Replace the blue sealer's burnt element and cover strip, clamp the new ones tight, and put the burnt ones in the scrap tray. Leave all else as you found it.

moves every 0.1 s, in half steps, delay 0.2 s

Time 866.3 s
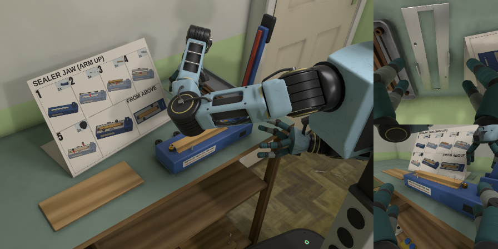C538 R568667450402502519519499598111t519434631i519566631m481566631r481434631e698666435 L508665513485597520419500442086t519551631i519449632m481449631r481551632e510632428

L473532549502480501500
L474536543501484503500
L475542535501490503500
L478542527
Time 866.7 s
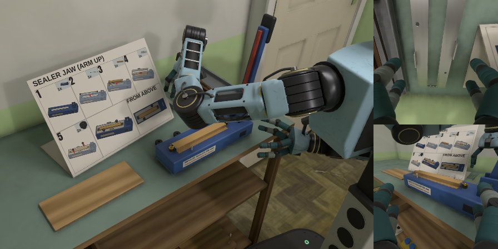C538 R568667450402502519519499598111t519434631i519566631m481566631r481434631e698666435 L504670523483597518428500431096t519556631i519444632m481445631r481555632e514633437

L485530517
hold
hold
hold
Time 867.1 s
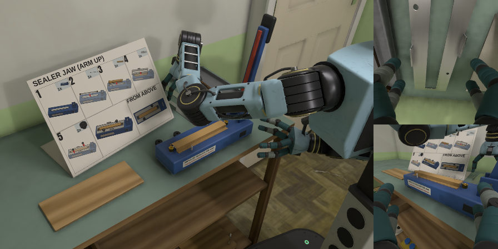C538 R568667450402502519519499598111t519434631i519566631m481566631r481434631e698666435 L500676527482597517430500428096t519556631i519444632m481445631r481555632e516634442

hold
L501502498
L499506497
L499510497
L499512497
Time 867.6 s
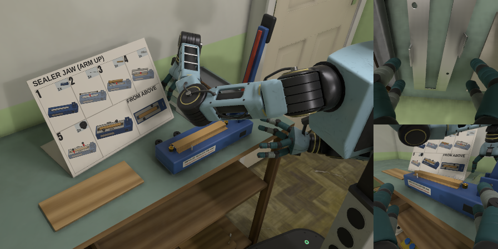C538 R568667450402502519519499598111t519434631i519566631m481566631r481434631e698666435 L500676527481597518430500428096t519556631i519444632m481445631r481555632e516634442

L501512498
L501512498
L503512499
L502512501
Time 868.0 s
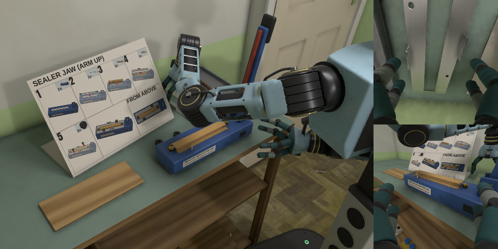C538 R568667450402502519519499598111t519434631i519566631m481566631r481434631e698666435 L499679527481597518430500428096t519556631i519444632m481445631r481555632e516635442

L502512501
L502512501
L503512499
L503512499
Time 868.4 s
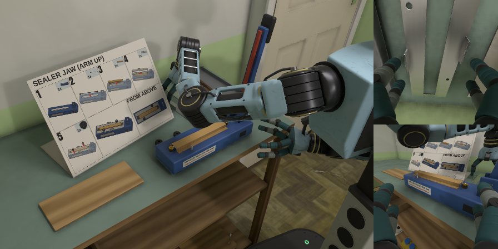C538 R568667450402502519519499598111t519434631i519566631m481566631r481434631e698666435 L499681527481597518430500428096t519556631i519444632m481445631r481555632e517636442

L503510499
hold
hold
hold
